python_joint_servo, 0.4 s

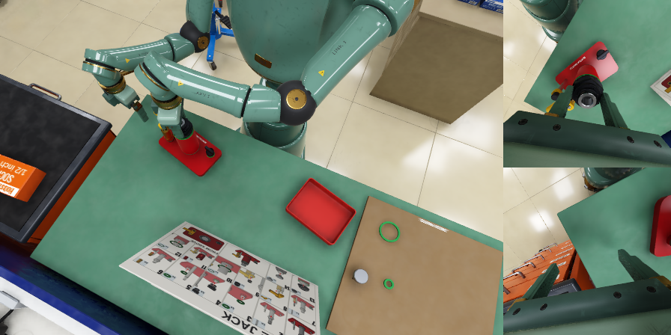R joints 27 -5 17 88 113 141 107, 461 -305 49, 0 0 -100, 0 100 0, 110. L joints 72 -3 -78 72 105 -117 57, 448 -69 164, 0 0 -100, 81 59 0, 51. Torso joints 459. Base. Camera 660 321 853, -30 -21 -93, -58 81 1
right.servo_j([0.474, -0.088, 0.302, 1.530, 1.968, 2.469, 1.866])
right.gripper.move(0.110)
left.servo_j([1.259, -0.052, -1.361, 1.256, 1.840, -2.042, 0.991])
left.gripper.move(0.051)
torso.move(0.459)
base.move(0.000, 0.000, 0.000)

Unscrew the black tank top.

right.servo_j([0.469, -0.086, 0.297, 1.543, 1.960, 2.484, 1.857])
left.servo_j([1.305, -0.037, -1.405, 1.280, 1.885, -2.014, 1.580])
left.gripper.move(0.042)
torso.move(0.458)
